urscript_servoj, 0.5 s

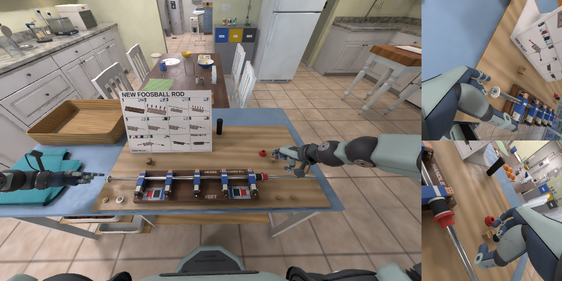R joints 165 42 -5 128 11 0 -53, 441 -290 934, -1 -1 -100, 94 35 -1, 24, tips 14 14 91, 14 65 92, 5 36 62, -8 34 55. L joints 146 78 4 72 30 -73 6, 415 449 923, 5 -100 0, -44 -3 90, 59, tips 12 9 104, 13 -89 104, 5 -37 66, -9 -34 55. Torso joints 680. Base. Camera 133 -1 1413, 68 -2 -73, -2 -100 0
servoj([2.8753, 0.7389, -0.0954, 2.2364, 0.1992, 0.0025, -0.9185]) # right
rq_move(178) # right
set_thumb([0.014, 0.014, 0.091]) # right
set_index([0.014, 0.065, 0.092]) # right
set_middle([0.005, 0.036, 0.062]) # right
set_ring([-0.008, 0.034, 0.055]) # right
servoj([2.5533, 1.3650, 0.0663, 1.2479, 0.5262, -1.2662, 0.1115]) # left
rq_move(67) # left
set_thumb([0.012, 0.009, 0.104]) # left
set_index([0.013, -0.089, 0.104]) # left
set_middle([0.005, -0.037, 0.066]) # left
set_ring([-0.009, -0.034, 0.055]) # left
set_torso([0.680])
set_base([0.000, 0.000, 0.0000])

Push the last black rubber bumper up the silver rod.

servoj([2.6056, 1.3707, 0.0431, 1.2800, 0.5589, -1.2271, 0.0929]) # left
rq_move(95) # left
set_thumb([0.012, 0.002, 0.104]) # left
set_index([0.012, -0.079, 0.103]) # left
set_middle([0.005, -0.036, 0.062]) # left
